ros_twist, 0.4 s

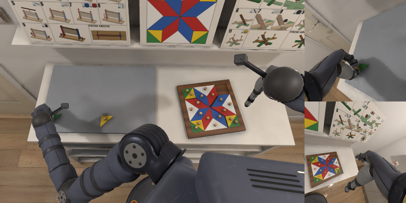R 433 86 465, 0 0 -100, 100 0 0, 96, tips 15 -12 123, 21 106 124, 4 106 125, -13 107 122, -28 104 102. L -36 730 42, 0 0 -100, -18 -98 0, 7, tips 15 -36 125, 23 -58 125, 6 -57 126, -10 -40 65, -21 -39 58. Base. Camera -24 141 1057, 33 25 -91, 65 -76 3

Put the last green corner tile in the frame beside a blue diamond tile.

right_twist: {linear: {x: 0.000, y: 0.000, z: 0.000}, angular: {x: 0.00, y: 0.00, z: 0.00}}
right_gripper: {position: 0.096}
right_thumb: {thumb_x: 0.000, thumb_y: 0.000, thumb_z: 0.000}
right_index: {index_x: 0.000, index_y: 0.000, index_z: 0.000}
right_middle: {middle_x: 0.000, middle_y: 0.000, middle_z: 0.000}
right_ring: {ring_x: 0.000, ring_y: 0.000, ring_z: 0.000}
right_little: {little_x: 0.000, little_y: 0.000, little_z: 0.000}
left_twist: {linear: {x: 0.023, y: -0.015, z: 0.064}, angular: {x: 0.00, y: 0.00, z: -0.04}}
left_gripper: {position: 0.000}
left_thumb: {thumb_x: 0.000, thumb_y: 0.000, thumb_z: 0.000}
left_index: {index_x: 0.000, index_y: 0.000, index_z: 0.000}
left_middle: {middle_x: 0.000, middle_y: 0.000, middle_z: 0.000}
left_ring: {ring_x: 0.000, ring_y: -0.003, ring_z: -0.003}
left_little: {little_x: 0.000, little_y: 0.000, little_z: 0.000}
cmd_vel: {linear: {x: 0.000, y: 0.000}, angular: {z: 0.000}}
